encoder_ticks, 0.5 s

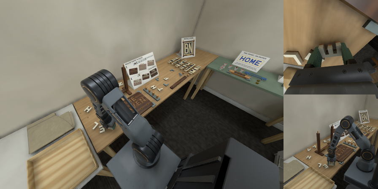R joints -8 36 127 0 17 69, 401 47 781, 0 0 -100, -87 -49 0, 55. Torso joints 486. Base. Head -46 48. Camera -6 109 1513, 46 -49 -74, -72 -69 0
1958,2459,3496,2045,2237,2831,55,486,0,0,2048,1520,2591

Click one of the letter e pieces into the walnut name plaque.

1958,2428,3503,2046,2263,2830,45,486,0,0,2048,1520,2591
